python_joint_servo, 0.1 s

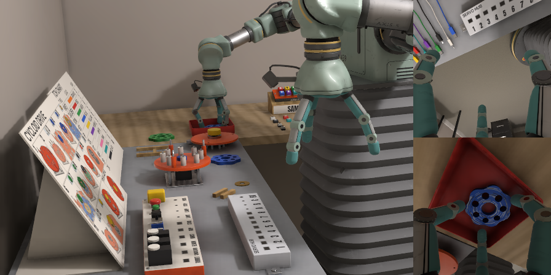R joints 102 89 -122 100 -117 84 -13, 341 -559 28, 0 0 -100, -100 0 0, 78, tips 0 -40 146, 52 30 147, -36 20 146. L joints 118 83 -106 103 -128 125 -113, 378 508 209, 0 0 -100, 0 -100 0, 142, tips 0 82 147, 71 -41 147, -71 -41 147. Torso joints 323. Base. Camera 781 1525 494, -19 -95 -23, -98 21 -6
right.servo_j([1.789, 1.551, -2.127, 1.739, -2.046, 1.463, -0.221])
right.gripper.move(0.078)
right.move_thumb(0.000, -0.040, 0.146)
right.move_index(0.052, 0.030, 0.147)
right.move_middle(-0.036, 0.020, 0.146)
left.servo_j([2.057, 1.446, -1.855, 1.803, -2.230, 2.178, -1.975])
left.gripper.move(0.142)
left.move_thumb(0.000, 0.082, 0.147)
left.move_index(0.071, -0.041, 0.147)
left.move_middle(-0.071, -0.041, 0.147)
torso.move(0.323)
base.move(0.000, 0.000, 0.000)

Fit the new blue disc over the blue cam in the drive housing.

right.servo_j([1.853, 1.582, -2.044, 1.773, -2.110, 1.656, -0.317])
right.gripper.move(0.068)
right.move_thumb(0.000, -0.039, 0.146)
right.move_index(0.042, 0.024, 0.147)
right.move_middle(-0.033, 0.019, 0.146)
